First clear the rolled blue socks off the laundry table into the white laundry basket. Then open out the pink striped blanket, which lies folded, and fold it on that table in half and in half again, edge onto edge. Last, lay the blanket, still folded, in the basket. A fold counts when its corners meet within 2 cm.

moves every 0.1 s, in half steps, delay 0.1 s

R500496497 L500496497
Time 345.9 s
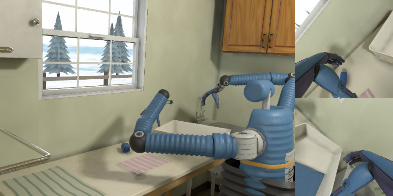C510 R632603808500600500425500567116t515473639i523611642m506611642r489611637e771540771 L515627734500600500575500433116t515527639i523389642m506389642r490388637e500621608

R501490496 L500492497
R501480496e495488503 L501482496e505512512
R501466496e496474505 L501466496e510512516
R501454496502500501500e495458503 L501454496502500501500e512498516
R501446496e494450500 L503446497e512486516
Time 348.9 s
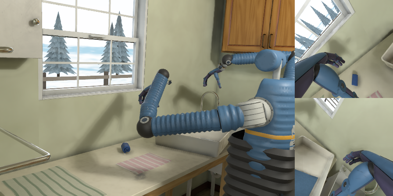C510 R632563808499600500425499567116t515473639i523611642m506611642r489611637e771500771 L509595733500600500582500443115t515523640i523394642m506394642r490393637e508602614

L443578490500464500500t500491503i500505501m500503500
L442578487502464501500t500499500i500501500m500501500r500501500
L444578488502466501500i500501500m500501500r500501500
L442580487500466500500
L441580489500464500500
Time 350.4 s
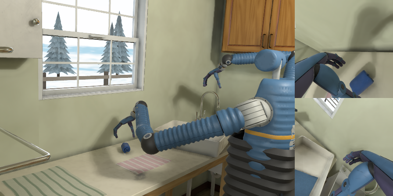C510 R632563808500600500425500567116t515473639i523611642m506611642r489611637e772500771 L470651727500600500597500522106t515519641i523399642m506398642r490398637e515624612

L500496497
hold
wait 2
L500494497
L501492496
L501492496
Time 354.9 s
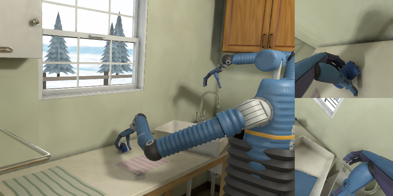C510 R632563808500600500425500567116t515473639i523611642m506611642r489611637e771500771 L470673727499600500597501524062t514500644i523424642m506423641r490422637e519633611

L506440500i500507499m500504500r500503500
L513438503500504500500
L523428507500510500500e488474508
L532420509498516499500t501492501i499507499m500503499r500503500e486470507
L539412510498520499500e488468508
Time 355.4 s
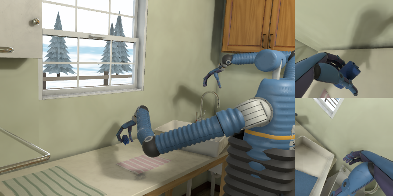C510 R632563808500600500425500567116t515473639i523611642m506611642r489611637e772500771 L473657729499600501598501520060t514499644i523425642m506425642r490423637e517628612

L542408513500520500500e490468512
L542408513501518498500t501488502i500510498m500506499e490468515
L538418511501516498500e491472516
L528436508500514500500
L520454504500510500500t500489501i499510498m500506499r500503500
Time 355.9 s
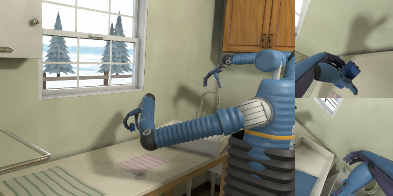C510 R632563808500600500425500567116t515473639i523611642m506611642r489611637e771500771 L483635733499600501600501503057t515498644i523426642m506426642r490424637e514620614

L510476501
hold
hold
Lt500489502m500504499r500503499
hold
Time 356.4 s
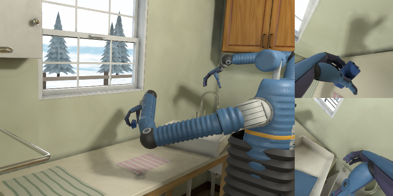C510 R631563808500600500425500567116t515473639i523611642m506611642r489611637e771500771 L485631734499600501600501500055t515497644i523428642m506427642r490426637e513618615

L511496499500502500500
L530496502500506500500
L553496506500510500500
L577496511500512500500
L596494517500516500500e510512522
L605496519500518500500e512510526
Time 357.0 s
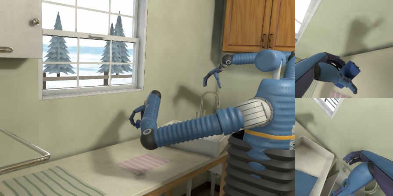C510 R632563808500600500425500567116t515473639i523611642m506611642r489611637e772500771 L495631735499600501600501494053t515496644i523428642m506428642r490426637e514620616

L606496518498518499500e513512527
L608496516500518497500
L609494518501518498500
L608494516500518500500e515508537
L609494518500518500500e501474535
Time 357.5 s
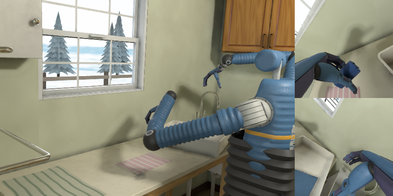C510 R632563808500600500425500567116t515473639i523611642m506611642r489611637e771500771 L524630741499600501597501478053t515496644i523428642m506428642r490426637e518623623

L608494519498518499500e485438532
L608494519498518499500e483418538
L608494516500518497500e486412541
L608494516501520498500e490408545
L609494518501520498500e498400554
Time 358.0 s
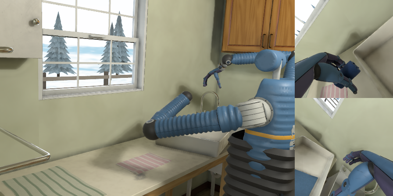C510 R632563808500600500425500567116t515473639i523611642m506611642r489611637e771499770 L552630747499600500592501462053t515496644i523428642m506428642r490426637e515608633

L609494518500518497500e506406558
L606492518500518497500t499492501i499507499m500504499e520436565
L606492518501518498500e527452566
L609496518500518500500e533454571
L608498516500520500500e538472570
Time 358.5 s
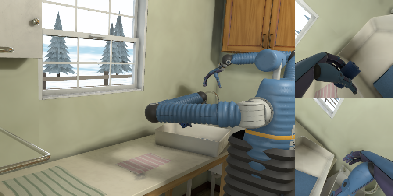C510 R632563808500600500425500567116t515473639i523611642m506611642r489611637e771499771 L581630752499600501585501447053t514496644i523428642m506428642r490426637e518588647

L605510517500524497500e540498564
L593532515500522497500e539526552
L572558512e537538546
L547584507
L523604501
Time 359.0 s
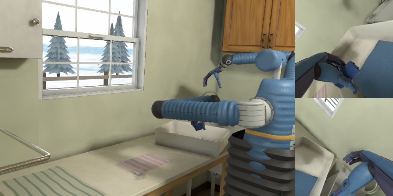C510 R632563808499600500425499567116t515473639i523611642m506611642r489612637e771499770 L606637757499600500574500433053t514496644i523428642m506428642r490426637e527587663

L507600498e514560502
L500592497e511550496
L500578497e510540498
L500558497
L501544496
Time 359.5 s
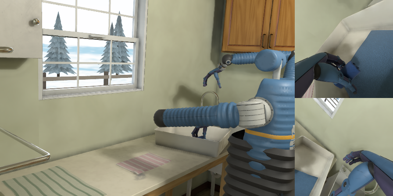C510 R631563808500600500425499567116t515473639i523611642m506611642r489612637e771499770 L609662758500600500574500433053t514496644i523428642m506428642r490426637e531601663

L500536497
L500526497
L500512497
hold
hold
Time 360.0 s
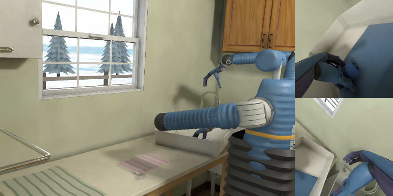C510 R632563808499600500425499567116t515473639i523611642m506611642r489612637e771499770 L609671758500600500574500433054t514497644i523429642m506428642r490426637e532606662

Lt501491501m500503499
hold
hold
Li500505499r500501500
Lt500495501i500503500m500501500
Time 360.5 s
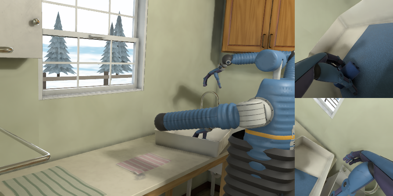C510 R632563808499600500425500567116t515473639i523611642m506611642r489612637e771499771 L609671758500600500574500433055t514498643i523429642m506428642r490426637e532606662

Lt500499500i499500500m500500501r500499500
Lt500501500i500499500m500499500
Lr500499500
Lt500500501i500499500m500499499r500499500
Lt500499500i500499500m500499500r500498500
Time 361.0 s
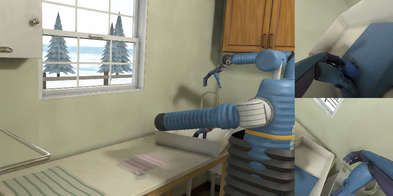C510 R632563808500600500425500567116t515473639i523611642m506611642r489612637e771499770 L609671758500600500574500433060t514502643i523427643m506427642r490425637e532606662

Lt500503500i500494500m500494500r500494500
Lt501508498i500486499m500485500r500488500
Lt501511501i500482499m500482500r500486500
Lt501510498r500487500
Lt500504498i500494500r500493500
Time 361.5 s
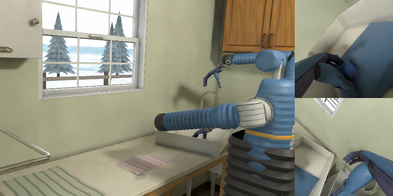C510 R632563808500600500425500567116t515473639i523611642m506611642r489612637e771499770 L609672758500600500574500433081t515509643i523413642m506413642r489414637e532606662

Lt500502498m500499500
hold
Lt500498503
Lt500497501
Lt500497499
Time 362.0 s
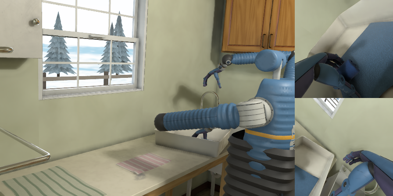C510 R632563808500600500425500567116t515473639i523611642m506611642r489612637e771499770 L609672758500600500575500433091t515513642i523407642m506407642r489407637e532606662

hold
hold
L500470497
L500442497t500499500e498470509
L500414497e495452512
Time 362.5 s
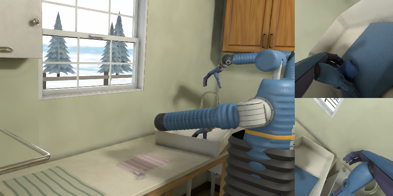C510 R632563808500600500425500567116t515473639i523611642m506611642r489612637e771499770 L609670758500600500575500433089t515511641i523407642m506407642r489407637e531606662

L500396497e495448512
L500386497e495446512
L497386495e495446509
L483394486e485446495
L463404473e473452474
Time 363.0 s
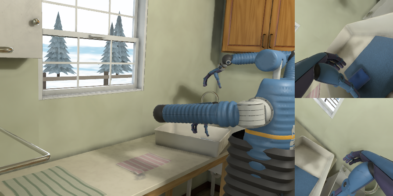C510 R632563808500600500425500567116t515473639i523611642m506611642r489612637e771499770 L609644758500600501575500433088t515510641i523407642m506407642r489407637e529592664

L437432456e459468446
L418460445e446480422
L406484440e445488410
L406496437e449496406
L408496439e453498401
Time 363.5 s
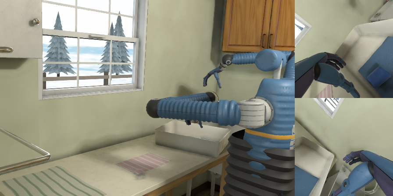C510 R632563807500600500425500567116t515473639i523611642m506611642r489612637e771499770 L592629747500600501574501433088t515510641i523407642m506407642r489407637e517583647

L406496440e457498397
L406498440e463498396
L406498437e467500392
L406498437e472500391
L406498437e476496390
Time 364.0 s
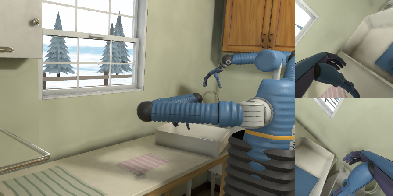C510 R632563808499600500425500567116t515473639i523611642m506611642r489612637e771500771 L567629731500600500574500433088t515510641i523407642m506407642r489407637e506582619

L406502437e482502389
L406504437e488500392
L406508437e494500394
L408510439e498502398
L408512439498500499500e503504402
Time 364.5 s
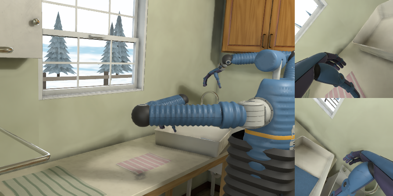C510 R631563808499600500425500567116t515473639i523611642m506611642r489612637e771500771 L542631715500600500574500433088t515510641i523407642m506407642r489407637e502582589

L408516439e506502405
L409518437498500499500e509500407
L409522437498500499500e512504413
L409522437500500497500e515502418
L409520437500500497500
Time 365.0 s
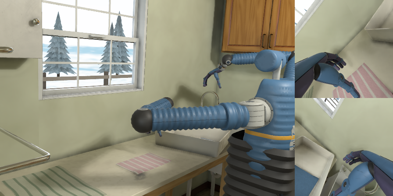C510 R632563808499600500425500567116t515473639i523611642m506611642r489612637e771500771 L518636699501600499574498433088t515510641i523407642m506407642r489407637e504582563

L409520437498500499500
L411520438
L411520438498498499500
L411522438e517496446
L411520438498500499500e517496453
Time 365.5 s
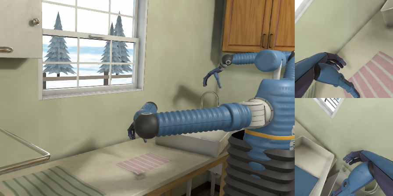C510 R631563807499600500425499567116t515473639i523611642m506611642r489612637e771500771 L494642683503600497574496433088t515510641i523407642m506407642r489407637e509582544

L412518440e514494462
L418520442498500499500
L427516450
L448510463
L467504477
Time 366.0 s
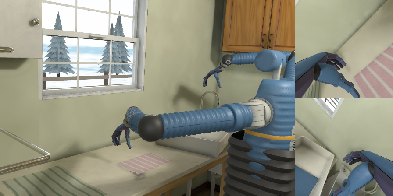C510 R631563807500600500425500567116t515473639i523611642m506611642r489612637e771500771 L471648668505600496574494433088t515510641i523407642m506407642r489407637e513581534

L486500488
hold
hold
hold
hold
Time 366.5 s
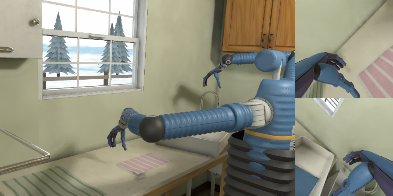C510 R631563807500600500425500567116t515473639i523611642m506611642r489612637e771500771 L467649665505600496574494433088t515510641i523407642m506407642r489407637e513581532

hold
L504498501
hold
L504496501
hold
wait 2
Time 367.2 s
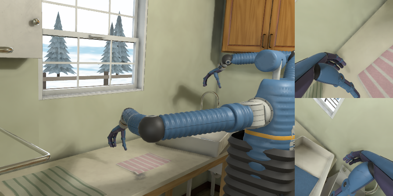C510 R631563807500600500425500567116t515473639i523611642m506611642r489612637e771500771 L467649665505600496574494433088t515510641i523407642m506407642r489407637e513581532

Lt500501500i500499500m500501500
Lt500504500i498495501m499514498r500508499
Lt500510499i495488501m499543478r499531490
Lt500516497i493485500m500554452r501558460
Li494488499m501540446r502551443
Lt500508498m502517463r503528452
Lm501504485
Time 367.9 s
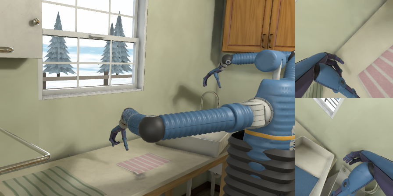C510 R631563807500600500425500567116t515473639i523611642m506611642r489612637e771500771 L467649665505600496574494433082t515524639i516392642m506462597r490463600e513581532

Li500499500m500501494r500501492
Lm500500497r500500493
hold
hold
hold
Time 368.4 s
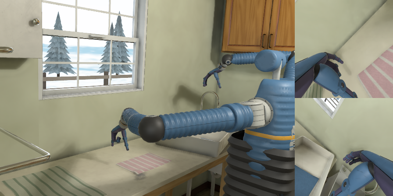C510 R631563807500600500425500567116t515473639i523611642m506611642r489612637e771500771 L467649665505600496574494433084t515527639i515389642m507466580r491469571e513581532

R506496500498500499500
R509498502
R512498505
R516498506499500502500
R520498507e513508500
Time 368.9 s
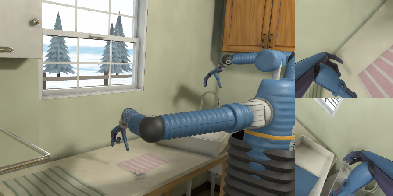C510 R633563808500600499425501567116t515473639i523611642m506611642r489612637e772501771 L467649665505600496574494433084t515527639i515389642m507466580r491469571e513581532

R523500510499498502500e514510499 L503496500
R526502512499498502500e517514499
R529504512496498502500e520520501
R531502513496498502500e523522501
R534504513496498502500e523524501
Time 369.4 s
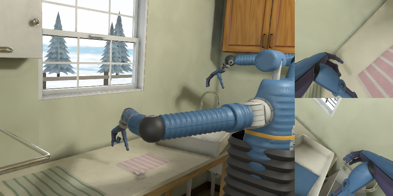C510 R638564811499600497425501566116t515473639i523611642m506611642r489612637e778505770 L467650665505600496574494433084t515527639i515389642m507466580r491469571e513581532

R536508513496498502500e526528501
R536510513496496502500e527532502
R536512513496494505500e527536502
R535514512496494505500e530540502
R535516512495494503500e527542502
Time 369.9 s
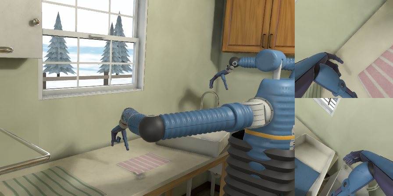C510 R647567815496600493422501563116t515473639i523611642m506611642r489612637e786514770 L467649666505600496574494433084t515527639i515389642m507466580r491469571e513581532

R533518510493494505500e526546504
R532522509493492505500e527552505
R529524506493490505500e526554507
R526528504492488506500e521558510
R523528501493488508500e519558509
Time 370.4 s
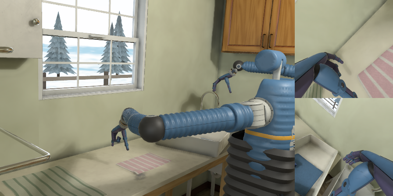C510 R655574817492599487417501556116t515473639i523611642m506611642r489612637e794528771 L467649666505600496574494433084t515527639i515389642m507466580r491469571e513581532

R518530500493486508500e518564510
R511532496492484509500e512568513
R505536494494482510500
R498536490494480510500
R491536487494480510500e493578523
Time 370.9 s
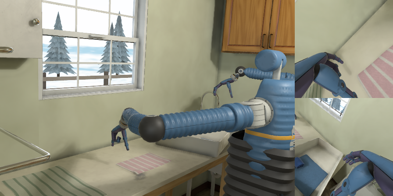C510 R657583817486597479410496544116t515473639i523611642m506611642r489612637e799545773 L467649666505600496574494433084t515527639i515389642m507466580r491469571e513581532

R483536483495478512500e489584525
R474536478495476515500e482584527
R467534474495474515500e477586530
R460530470497474513500
R452528467498472514500e461584533 Le497502503
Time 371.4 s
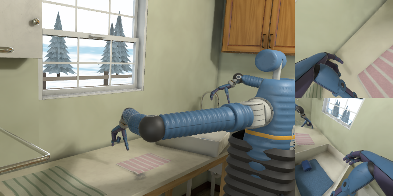C510 R650593812480594471404487524116t515473639i523611642m506611642r489612637e797564779 L467649666505600496574494433084t515527639i515389642m507466580r491469571e513581532

R446528464497472516500e451576535
R438526462494474513500e440574538
R431532461488482508500e432580539
R426534463481492497500e419574541
R427538466476500488500e412566540
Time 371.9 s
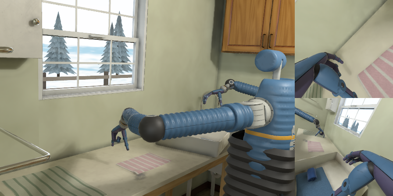C510 R634601802478589460402478505116t515473639i523611642m506611642r489612637e784584788 L467649666505600496574494433084t515527639i515389642m507466580r491469571e513581532

R424536466475504483500e409558538
R421536463476506479500e403556535
R416532459477508475500e396548534
R412528455480508475500e390540532
R410524451483508474500e386534528
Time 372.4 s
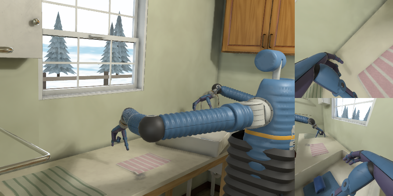C510 R613611792493581441401499512116t515473639i523611642m506611642r489612637e760599797 L467649666505600496574494433084t515527639i515389642m507466580r491469571e513581532

R408520447487510473500e386522525
R407516443490510472500e383512523
R408512441492510472500
R409510437496510470500
R412508437499512470500e377492510
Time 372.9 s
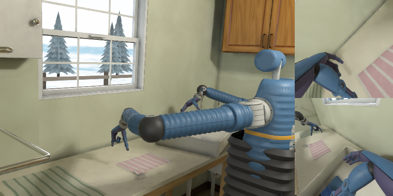C510 R589616777507573432405527519116t515473639i523611642m506611642r489612637e730604804 L467649665505600496574494433084t515527639i515389642m507466580r491469571e513581532

R413504435502512473500e381484506
R416502435505514476500e381482500
R420500433508514475500e382476496
R424500435511516475500e385468493 L503496500
R427496437514516478500e389464488
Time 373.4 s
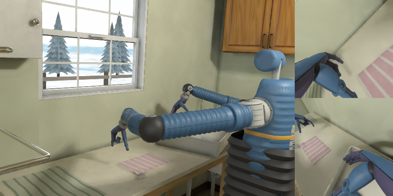C510 R567618760518572433418549531116t515473639i523611642m506611642r489612637e699600805 L467650665505600496574494433084t515527639i515389642m507466580r491469571e513581532

R430496440516518479500e392462484
R433494440519518482500e394456479
R438494441520518483500e399454476
R442492445520518486500e404454473
R447490449520520489500e410454470
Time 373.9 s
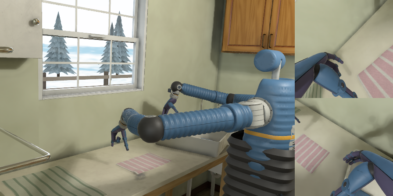C510 R548618744522578441435557551116t515473639i523611642m506611642r489612637e672589800 L467650665505600496574494433084t515527639i515389642m507466580r491469571e513581532

R450490451523520491500e417454468
R453488454525520493500e419454465
R459488456524518494500e424454463
R460488460524518497500e428454461
R462486464523518498500e433454461
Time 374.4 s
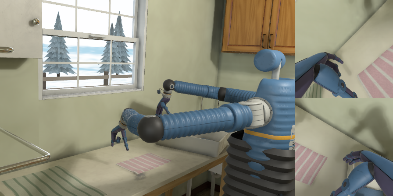C510 R535617733519587454450548572116t515473639i523611642m506611642r489612637e652576792 L467650665505600496574494433084t515527639i515389642m507466580r491469571e513581532

R465486467524518500500e436454461
R470486471523518501500e440458459
R473486474521516503500e446462459
R474482475520514504500e450460460 Le498502506
R478490476520514504500e455468461 L506502500498500499500
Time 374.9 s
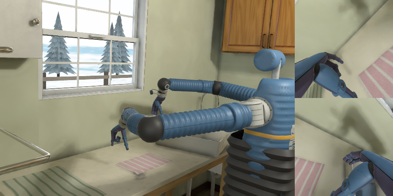C510 R525614725512595470463532587116t515473639i523611642m506611642r489612637e637563783 L467649665505600497574494433084t515527639i515389642m507466580r491469571e513581532

R477478480519514506500e459462462
R483486483517512504500e462474464
R485486484515510505500e465482467
R485484487513508506500e471476469
R489490488512508505500
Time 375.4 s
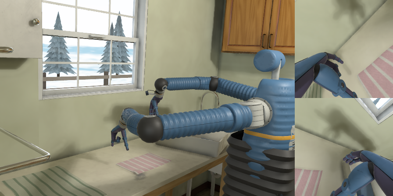C510 R519611721506599484472517595116t515473639i523611642m506611642r489612637e629555775 L467649665505600496574493433084t515527639i515389642m507466580r491469571e513581533

R492490491510506504500
R494488492509506502500
R495490493507504504500
R498492496505504504500
R500494497503502503500
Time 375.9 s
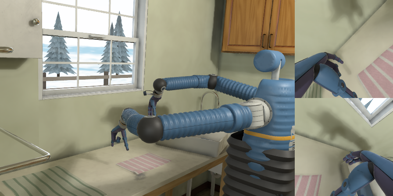C510 R516610719502600492477508597116t515473639i523611642m506611642r489612637e624551770 L467650665505600496574493433084t515527639i515389642m507466580r491469571e513581533

hold
R503496500
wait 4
R506494500
R507492501e495492493
Re495492493
hold
